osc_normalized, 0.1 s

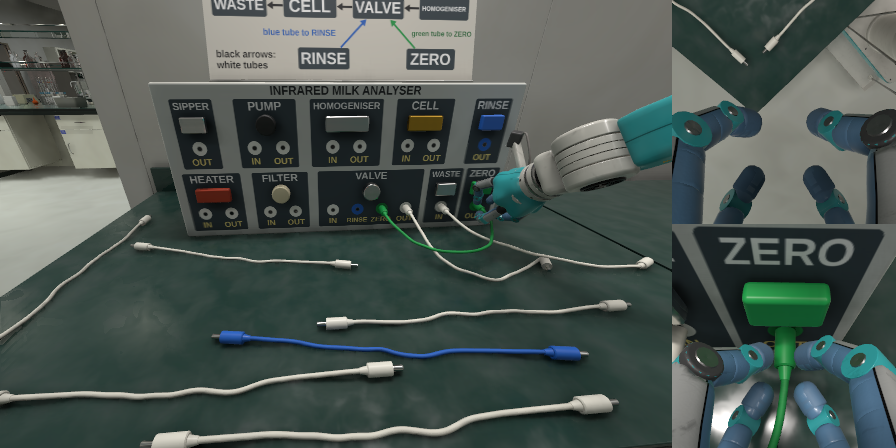R 649 -342 62, 78 1 -62, -43 -72 -55, 23, tips 0 -18 123, 18 0 123, 0 18 123, -18 0 123. L 330 299 338, 0 0 -100, 0 -100 0, 40, tips 0 27 123, 27 0 123, 0 -27 123, -27 0 123. Base. Head -5 26. Camera 169 -7 270, 90 -7 -44, -8 -100 0

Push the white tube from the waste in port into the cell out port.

[-0.017, 0.004, 0.027, 0.000, 0.000, 0.000, 0.64, 0.000, 0.000, 0.000, 0.000, 0.000, 0.000, 0.000, 0.000, 0.000, 0.000, 0.000, 0.000, 0.000, 0.000, 0.000, 0.000, 0.000, 0.000, 0.36, 0.000, 0.000, 0.000, 0.000, 0.000, 0.000, 0.000, 0.000, 0.000, 0.000, 0.000, 0.000, 0.000, 0.000, 0.000, 0.000, 0.000]
